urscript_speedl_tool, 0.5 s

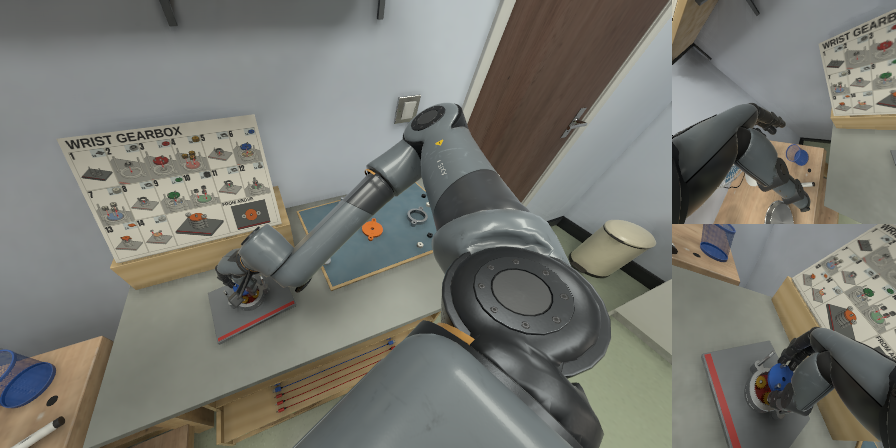R -232 515 299, -2 100 3, -90 -4 44, 41, tips 17 17 123, 26 74 125, 6 76 124, -13 42 57. L -438 169 120, 0 100 0, 88 0 -47, 96, tips 17 13 122, 29 -106 123, 6 -107 125, -18 -107 121. Base. Head -38 45. Camera 601, 0 71 71, 100 0 0

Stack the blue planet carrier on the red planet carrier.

speedl(in_tool([0.000, -0.002, 0.024, 0.00, 0.00, 0.00]), a=5) # right
rq_move(184) # right
set_thumb([0.000, 0.000, 0.000]) # right
set_index([0.000, 0.000, 0.000]) # right
set_middle([0.000, 0.000, 0.000]) # right
set_ring([0.000, 0.000, 0.000]) # right
speedl(in_tool([0.000, 0.000, 0.000, 0.00, 0.00, 0.00]), a=5) # left
rq_move(0) # left
set_thumb([0.000, 0.000, 0.000]) # left
set_index([0.000, 0.000, 0.000]) # left
set_middle([0.000, 0.000, 0.000]) # left
set_ring([0.000, 0.000, 0.000]) # left
set_base([0.000, 0.000, 0.000])
set_head([0.00, 0.00])
